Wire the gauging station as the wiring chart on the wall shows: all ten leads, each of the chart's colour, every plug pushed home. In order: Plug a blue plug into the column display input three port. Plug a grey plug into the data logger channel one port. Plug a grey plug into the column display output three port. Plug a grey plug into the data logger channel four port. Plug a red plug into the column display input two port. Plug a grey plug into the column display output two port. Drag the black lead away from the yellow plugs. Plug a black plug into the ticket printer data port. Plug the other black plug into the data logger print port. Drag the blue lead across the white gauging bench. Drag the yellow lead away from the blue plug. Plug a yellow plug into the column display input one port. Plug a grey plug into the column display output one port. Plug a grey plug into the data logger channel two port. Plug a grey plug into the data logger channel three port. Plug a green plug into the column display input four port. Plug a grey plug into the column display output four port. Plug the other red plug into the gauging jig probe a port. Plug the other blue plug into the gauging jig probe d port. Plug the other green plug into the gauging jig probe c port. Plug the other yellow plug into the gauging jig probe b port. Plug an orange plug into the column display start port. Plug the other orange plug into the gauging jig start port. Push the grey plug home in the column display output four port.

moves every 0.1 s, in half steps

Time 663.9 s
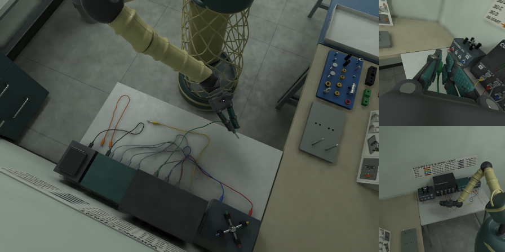C571 R550736333545536418412500452013e440629391

R517506424500528500500
R520508422500528500500e577502461
R518516428500528500500
R516526434499528502500
R517536438499530502500
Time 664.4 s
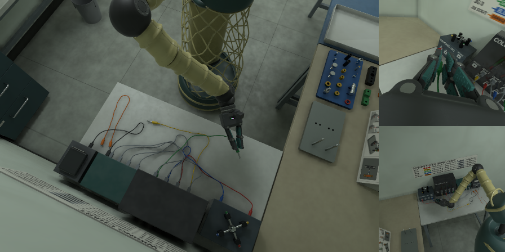C571 R555741314523536410403500475013e460630381

R517544438500530500500e586536464
R516548440500530500500
R516546442500530500500
R515544444500530500500
R514544446500530500500
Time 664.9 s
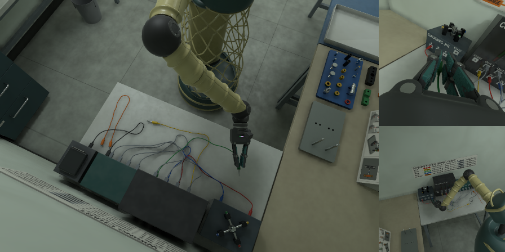C571 R559754297498536407400500503013e481642373

R513544445499530502500
R512542447499528502500
R509544450500526500500
R504544453500524500500
R500544458500520500500
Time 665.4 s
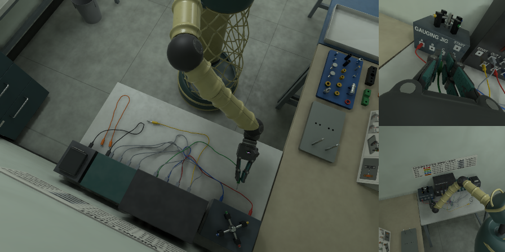C571 R561766284475536410404500527013e498657369

R498542460500520500500
R497538463500518500500
R497534468500516500500
R495526469500514500500
R494522471500512500500
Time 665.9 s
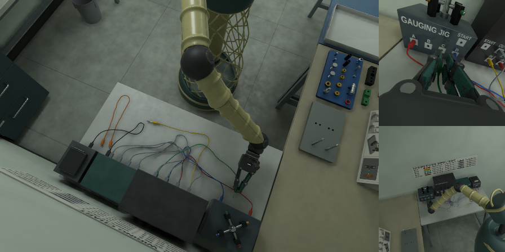C571 R560775274461536415409500542013e509670369

R494516473500508500500
R492510477
R491504481
R491502483
R494500486
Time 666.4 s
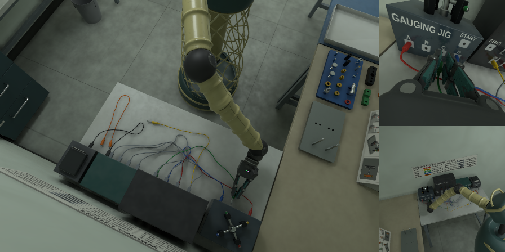C571 R558777268459536416410500544013e511674370

R497498489
R498498493
hold
hold
hold
R500498500501502498500
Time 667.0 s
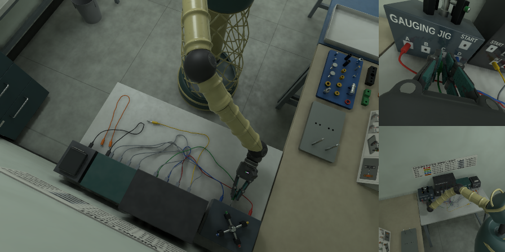C571 R558777267459536416410500544013e511675370

R501498498
R499498496
R497498495
R497498495
R497498495
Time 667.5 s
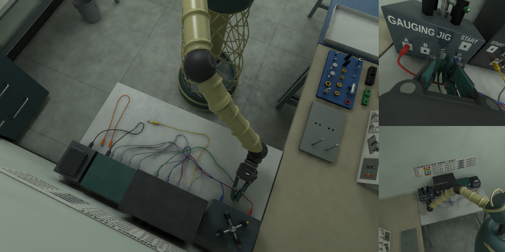C571 R557777266459537417410500544013e511675370

hold
R499498498
hold
hold
R498498493
R495500488
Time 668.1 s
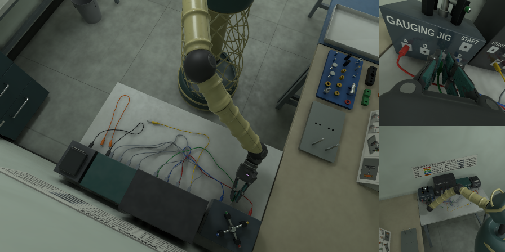C571 R557777264459537417411500545013e511675370

R492498485
R493500488
R493500488
R493500483
R491500483
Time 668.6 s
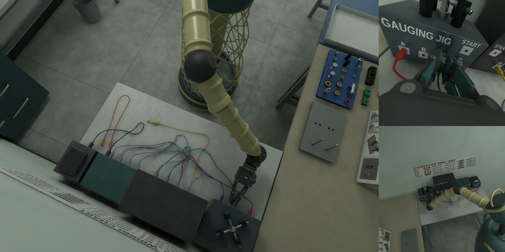C571 R555777261459538417411500545013e512676370

R491498483
R489498480
R489498476498500501500
R490498478
hold
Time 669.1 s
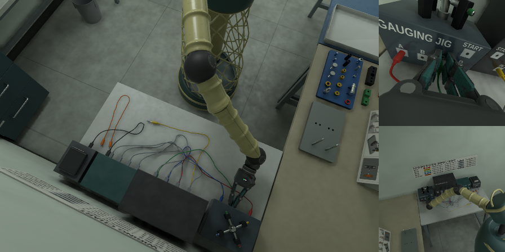C571 R554777259459538417410500545013e512677370

hold
R495498490
hold
R497498495
R500498500
R501498504
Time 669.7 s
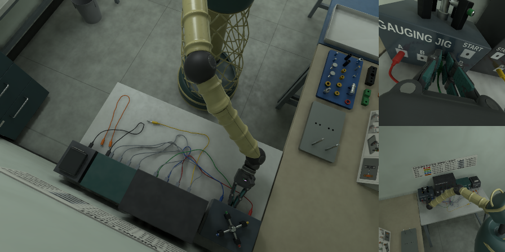C571 R554777259459538417410500544013e512677370

R504498507
R503498509
hold
hold
R501498504
R500498500
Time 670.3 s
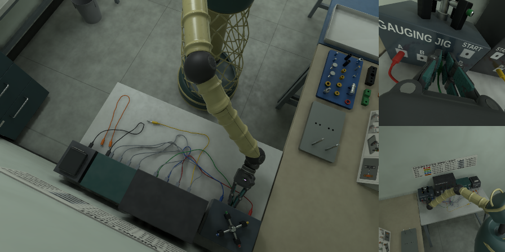C571 R554777259459537416410500544013e512677370

R499498498
R498500493
R498500493498500501500
R497500491
hold
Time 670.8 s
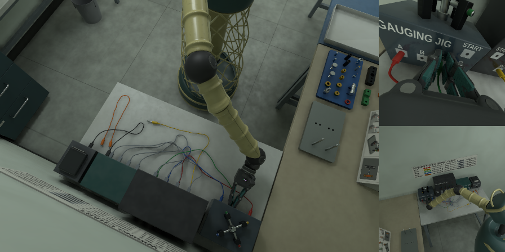C571 R554777259458537417411500545013e512678370

hold
hold
R497498495
R499498498500500500500
R501498502
R503498505e504494501
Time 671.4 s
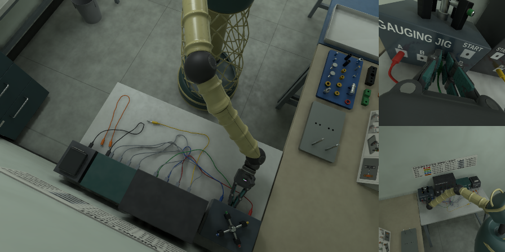C571 R554777259459537417410500544013e512677370

hold
hold
hold
R501498504500500500514
R503498505500500500512
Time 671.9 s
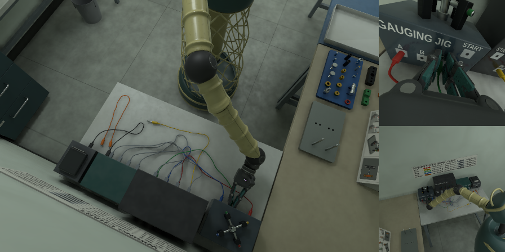C571 R554777259459537417410500544021e512677370

hold
hold
R501498502
R505492512
R512486522
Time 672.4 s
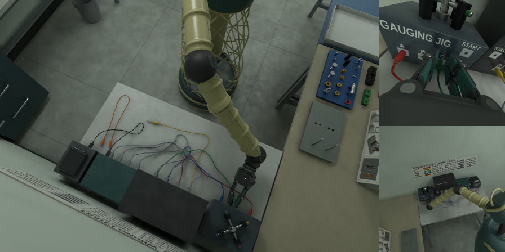C571 R555776261459537417410500544025e512676370

R515478534
R514474538
R507482525
hold
R500500500
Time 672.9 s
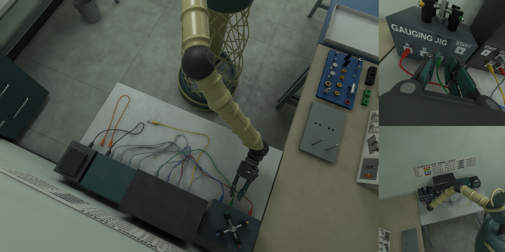C571 R557772267459537417410500544025e510671369

hold
R499494504500502500500
R490478526502506499500
R481462549503510497500
R471450560505512497500
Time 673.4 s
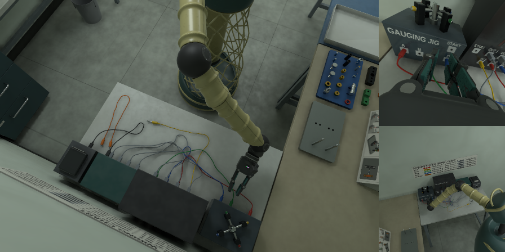C571 R554767274455539419413500549025e506666369

R464448564505514497500
R457454564505516497500
R454464563505518497500
R443480562504522499500
R435494564502526499500e461488505
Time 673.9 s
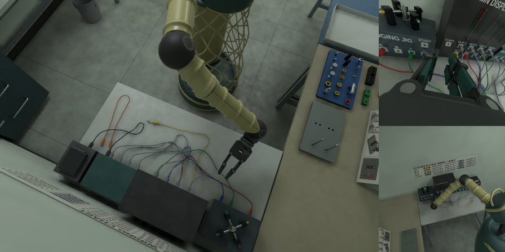C571 R541758291444543429421500562025e492654370

R430502564502526499500
R430502564502526499500
R428504564502528499500
R426504563502528499500
R428506564502528499500
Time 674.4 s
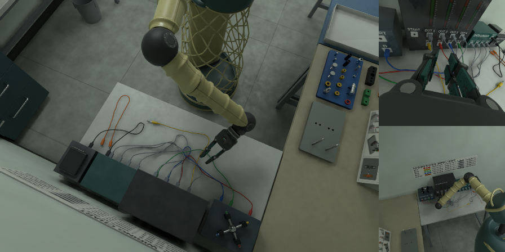C571 R522759307431546444438501578025e479653372

R430504564502528499500
R430504564502526499500
R428504564502526499500
R428504566502528499500
R428504564502528499500
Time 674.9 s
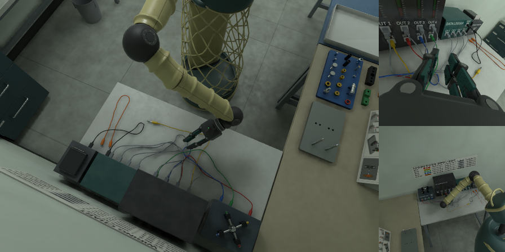C571 R503760324421548463458500591025e464654376

R429508562502528501500
R429512560503528503500
R430516558503528503500
R432518557505528506500
R433520555505526506500e471508514
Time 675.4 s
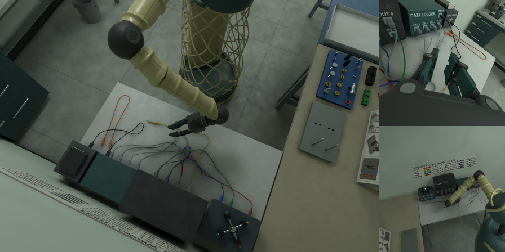C571 R484763340413547485481497598025e451657381

R439518550503524505500e485492508
R444514548503524505500e490486505
R449512543503522503500e498482501
R452516542503520503500
R455512538503518503500e492488506
